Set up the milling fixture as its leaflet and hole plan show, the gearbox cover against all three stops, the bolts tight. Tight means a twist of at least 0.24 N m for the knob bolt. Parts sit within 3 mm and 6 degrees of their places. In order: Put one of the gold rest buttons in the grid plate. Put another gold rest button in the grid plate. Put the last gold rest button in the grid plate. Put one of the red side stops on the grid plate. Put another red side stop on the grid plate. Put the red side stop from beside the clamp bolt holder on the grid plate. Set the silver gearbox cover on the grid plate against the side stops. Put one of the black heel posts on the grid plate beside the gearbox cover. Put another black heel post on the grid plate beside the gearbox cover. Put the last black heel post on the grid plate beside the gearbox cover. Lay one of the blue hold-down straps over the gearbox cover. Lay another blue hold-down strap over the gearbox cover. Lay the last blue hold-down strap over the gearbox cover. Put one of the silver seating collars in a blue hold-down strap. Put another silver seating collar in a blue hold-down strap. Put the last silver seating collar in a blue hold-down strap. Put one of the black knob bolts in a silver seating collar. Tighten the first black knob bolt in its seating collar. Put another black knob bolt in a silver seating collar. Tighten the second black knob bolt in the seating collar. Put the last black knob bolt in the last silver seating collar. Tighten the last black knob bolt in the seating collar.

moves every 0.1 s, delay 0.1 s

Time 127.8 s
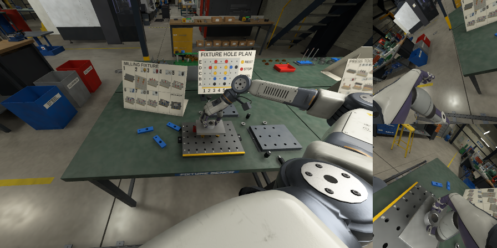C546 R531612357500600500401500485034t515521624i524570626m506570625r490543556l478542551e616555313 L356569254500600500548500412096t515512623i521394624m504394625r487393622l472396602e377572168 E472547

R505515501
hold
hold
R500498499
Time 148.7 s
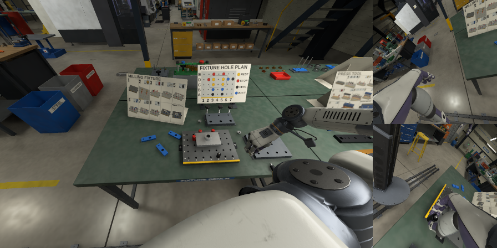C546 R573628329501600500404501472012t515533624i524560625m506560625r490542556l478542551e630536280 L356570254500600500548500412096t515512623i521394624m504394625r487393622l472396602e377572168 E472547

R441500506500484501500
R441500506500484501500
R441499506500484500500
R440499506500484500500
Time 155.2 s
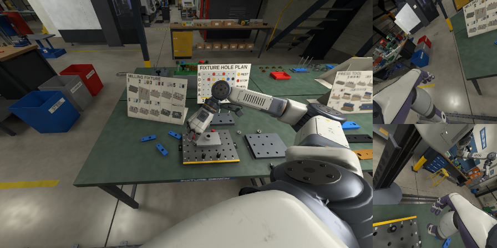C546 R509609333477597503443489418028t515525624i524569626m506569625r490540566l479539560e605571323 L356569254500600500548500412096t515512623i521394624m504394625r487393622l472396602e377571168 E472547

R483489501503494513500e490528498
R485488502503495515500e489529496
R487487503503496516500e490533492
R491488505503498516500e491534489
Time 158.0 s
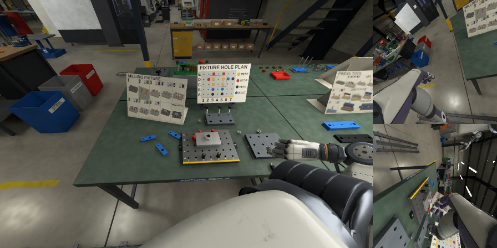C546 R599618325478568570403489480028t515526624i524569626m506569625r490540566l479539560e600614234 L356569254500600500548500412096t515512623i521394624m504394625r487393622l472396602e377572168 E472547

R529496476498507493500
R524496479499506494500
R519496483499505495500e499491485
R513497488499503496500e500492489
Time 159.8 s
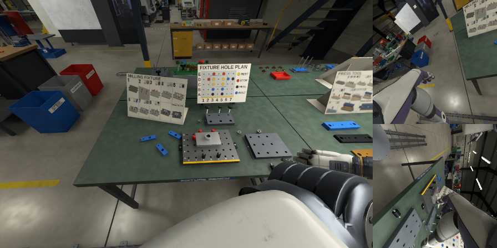C546 R613615313493571570400500491069t515490624i516605624m506543579r490540566l479539560e600608223 L356569254500600500548500412096t515512623i521394624m504394625r487393622l472396602e377571168 E472547

Rt501499500m500501496
hold
hold
R500513501t500503501i500496501
R500527503t500513501i500482502
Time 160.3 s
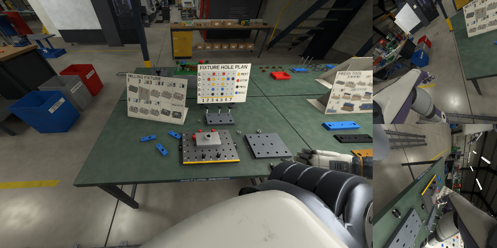C546 R613616313493571570400500491071t515488623i515605624m506544574r490540566l479539560e600608223 L356569254500600500548500412096t515512623i521394624m504394625r487393622l472396602e377571168 E472547

R499544504500501500500
R499551505t500512500i500486500
R499553505t500510500i500489500
R500548504t500513500i500488500
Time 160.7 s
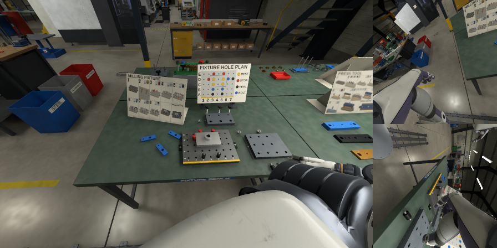C546 R613632315494571570400500491048t516502624i515587625m506544574r490540566l479539560e595612223 L356569254500600500548500412096t515512623i521394624m504394625r487393622l472396602e377571168 E472547

R500537503t500514500i500487500
R500526502t500511500i500489500
R500513501t500510500i500495500
R500505501t500499500
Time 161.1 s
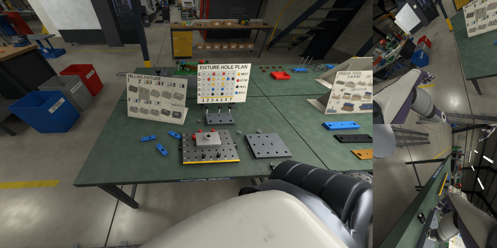C546 R613646316494571570400500491025t515518625i516572625m506544574r490540566l479539560e591616225 L356569254500600500548500412096t515512623i521394624m504394625r487393622l472396602e377571168 E472547

Rt500504499i500493499m500500499r500500499l500500499
Rt500504500i500498500m500499500r500501500l500501500
Rt500505500m500500501l500501500
Rt500501500i500499500m500500501l500500501
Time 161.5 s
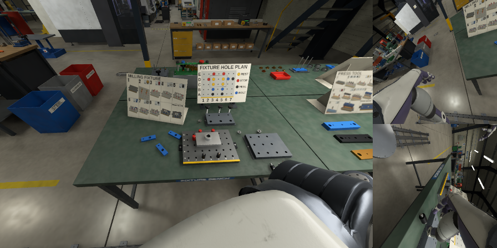C546 R613646316494571570400500491019t515522624i516569625m506543574r490541566l479540559e591616225 L356569254500600500548500412096t515512623i521394624m504394625r487393622l472396602e377571168 E472547

R500500500501500500500t499501500i499501500
Rr500499500
hold
hold
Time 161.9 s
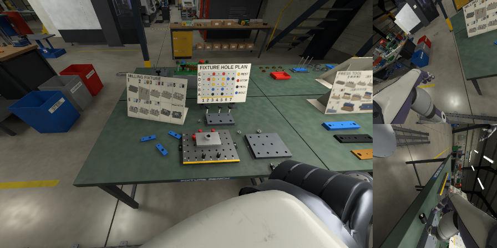C546 R613646316494570571400500491018t515523624i515570625m506543575r490540566l479539560e591616225 L356569254500600500548500412096t515512623i521394624m504394625r487393622l472396602e377571168 E472547

R499510503499500500500
R498519507
R498524509
R499521508
R499513505
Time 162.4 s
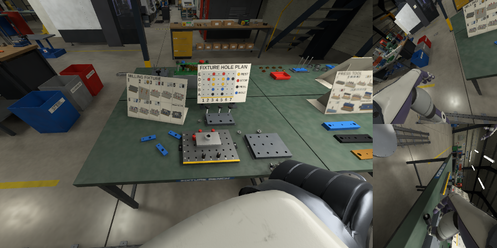C546 R612652319494571570400500491018t515523624i515570625m506543575r490540566l479539560e590618228 L356569254500600500548500412096t515512623i521394624m504394625r487393622l472396602e377571168 E472547

hold
hold
hold
hold
Rt500506500i500494500
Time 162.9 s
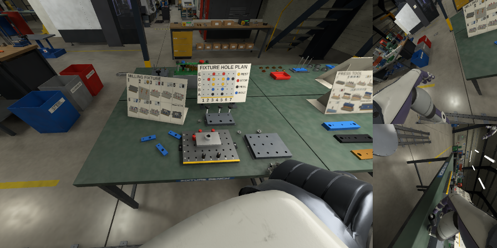C546 R612655320494571570400500491018t515523624i515570625m506543575r490540566l479539560e590619229 L356569254500600500548500412096t515512623i521394624m504394625r487393622l472396602e377571168 E472547

Rt500502500i500498500m500500499l500500499
Rt501508499i501492499m500500498r500501499l500500498
Rt500504500i500495500m500501500r500501500l500500499
Rm500500501
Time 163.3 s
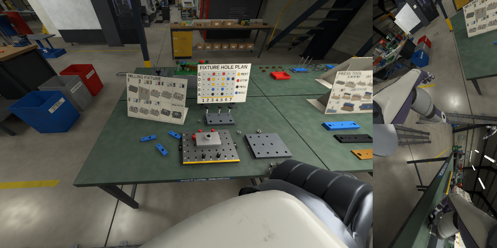C546 R612655319494571570400500491011t515528624i515565625m506543573r490540566l478539559e590619229 L356569254500600500548500412096t515512623i521394624m504394625r487393622l472396602e377571168 E472547

Rt500503500i500497500m500500501r500500501l500500501
Rt500503499i500496499
Rt501509497i502490497m500500497r500500497l501500498
Rt502515495i503485494
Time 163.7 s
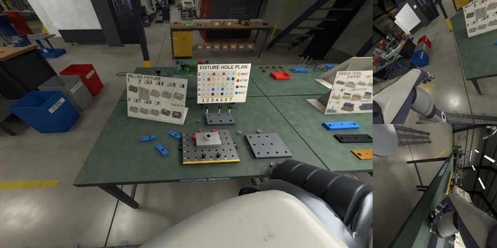C546 R612655319494571570400500491007t515531624i515562625m506543574r490541566l478539559e590619229 L356569254500600500548500412096t515512623i521394624m504394625r487393622l472396602e377571168 E472547

Rm500500497
Rt501516495i502485494m500500497r500500497l501501497
Ri502485495m500500497
Rm500500497r500500497
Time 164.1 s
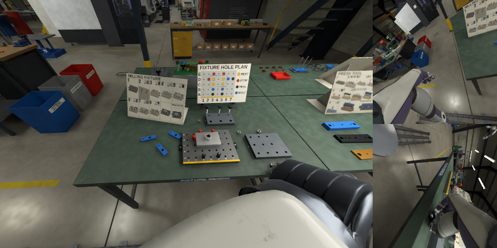C546 R612655319494571570400500491006t515531624i516561624m506544570r490541562l479540556e590619229 L356569254500600500548500412096t515512623i521394624m504394625r487393622l472396602e377571168 E472547

Rm500500497r500500497l500500498
R500499500
R500497499t502516495m500500497r499500497l500500498
R500494498
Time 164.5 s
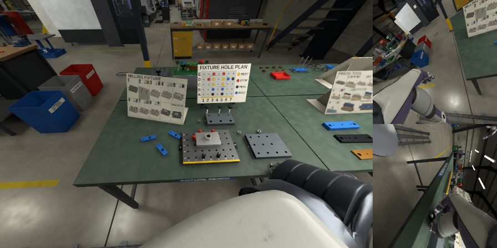C546 R612654319494571570400500491006t515531624i516561625m507544567r490540559l479540553e590619228 L356569254500600500548500412096t515512623i521394624m504394625r487393622l472396602e377571168 E472547

R500492496m500500497r500501498l500501498
R501491496
R501494497
Rm500501498r499501499l500501499
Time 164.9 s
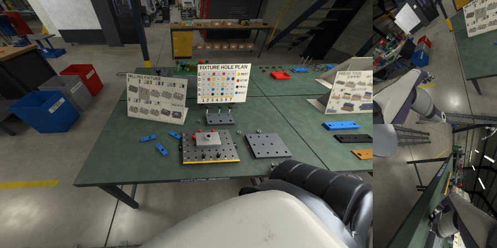C546 R612651318494571570400500491006t515532624i516561625m507544564r490541557l479541551e590618227 L356569254500600500548500412096t515512623i521394624m504394625r487393622l472396602e377571168 E472547

hold
hold
R499486496499500500500
R496474494497501500500
R490471501491504501500
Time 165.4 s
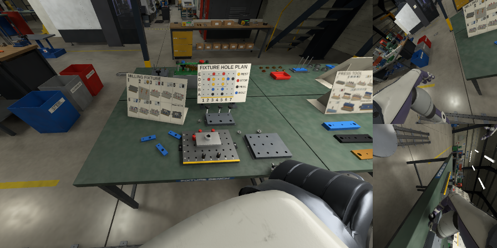C546 R612650318494571570400500491006t515532624i516561625m507545562r490542556l478542551e590618227 L356569254500600500548500412096t515512623i521394624m504394625r487393622l472396602e377571168 E472547

R483479511485507502500
R479488521482508502500
R477493525481508502500
R478496526481508502500
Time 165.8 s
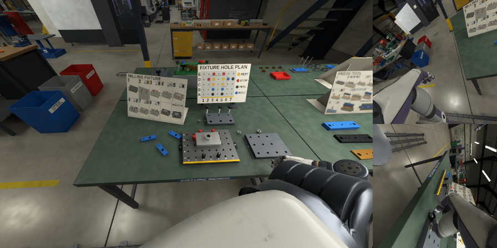C546 R607642320498582558400498499006t515532624i516561625m507545562r490542556l478542551e595615228 L356569254500600500548500412096t515512623i521394624m504394625r487393622l472396602e377571168 E472547

R477496526480509503500
R478497525481509503500
R478497525481509502500
R478497525481509502500
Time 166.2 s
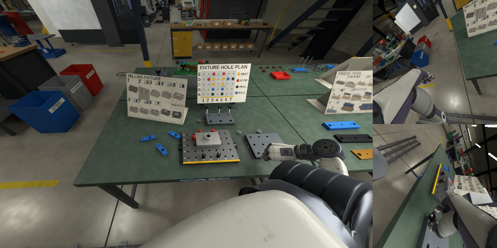C546 R597641330501595532401497512006t515532624i516561625m507545562r490542556l478542551e604614241 L356569254500600500548500412096t515512623i521394624m504394625r487393622l472396602e377571168 E472547

R478497526480509502500
R478498526481509503500
R479498526481508504500e509497544
R479498525482508506500e505498544
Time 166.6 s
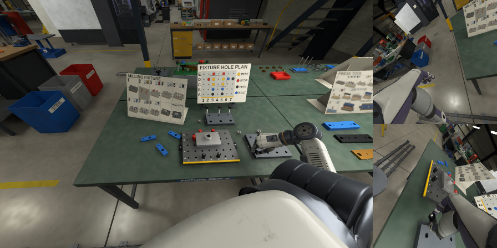C546 R589641339501600506403499524006t515532624i516561625m507545562r490542556l478542551e609612258 L356569254500600500548500412096t515512623i521394624m504394625r487393622l472396602e377571168 E472547

R479497526482508507500e502498543
R479498525483509508500
R480498526483509508500
R480499525483509509500t503516495r500501499
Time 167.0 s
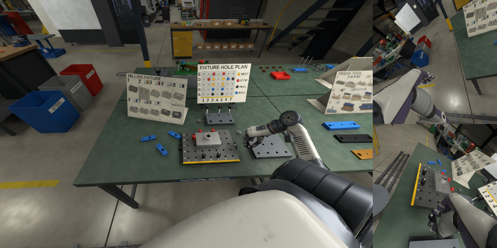C546 R581640346493599485406498534006t515532624i516561625m507545562r490542556l478542551e609611270 L356569254500600500548500412096t515512623i521394624m504394625r487393622l472396602e377571168 E472547

R480499525483509509500
R480499525483509509500
R479499525483509509500
R480499525483508509500
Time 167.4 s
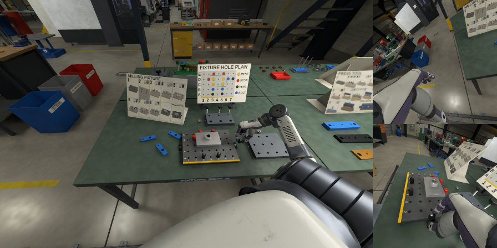C546 R573639355479591464411497545006t516532624i516561625m507545562r490543556l478542551e606610284 L356569254500600500548500412096t515512623i521394624m504394625r487393622l472396602e377571168 E472547

R480500524483508509500
R481500523484508508500
R483501520486507507500
R488507513491505505500
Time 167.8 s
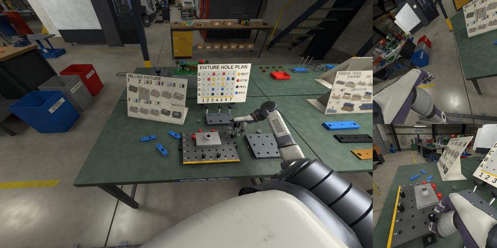C546 R565639363465578448416499555006t516532624i516561625m507545562r490543556l478542551e601609297 L356569254500600500548500412096t515512623i521394624m504394625r487393622l472396602e377571168 E472547

R494512507495503503500
R498511502
hold
hold
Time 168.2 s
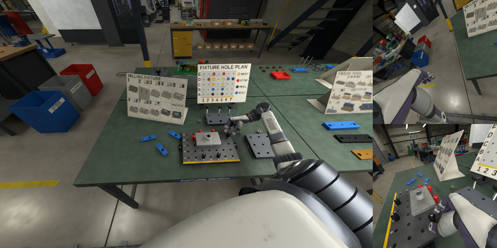C546 R561642367458571443419500559006t516532624i516561625m507545562r490543556l478542551e597610302 L356569254500600500548500412096t515512623i521394624m504394625r487393622l472396602e377571168 E472547

hold
hold
R500501500502500500500
R500502500503500501500
R500503500
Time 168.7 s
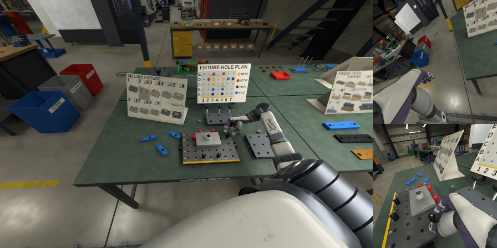C546 R561642367458572444419499559006t516532624i516561625m507545562r490543556l478542551e597610301 L356569254500600500548500412096t515512623i521394624m504394625r487393622l472396602e377571168 E472547

R500503500
R500505500
R500506500
R500509500
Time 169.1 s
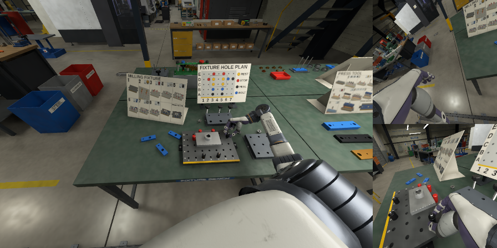C546 R561644367458572445419498559006t516532624i516561625m507545562r490543556l478542551e596611301 L356569254500600500548500412096t515512623i521394624m504394625r487393622l472396602e377571168 E472547

R500509500
R500507500
hold
hold
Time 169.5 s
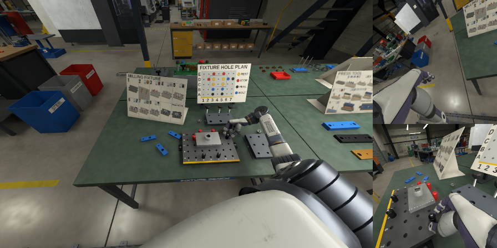C546 R561647367458572445419498559006t516532624i516561625m507545562r490543556l478542551e596611301 L356569254500600500548500412096t515512623i521394624m504394625r487393622l472396602e377571168 E472547

hold
Rt501508498i501493498
Rt501500500i500499500
Rt500498500i500502500
Rt500496500i500504500
hold
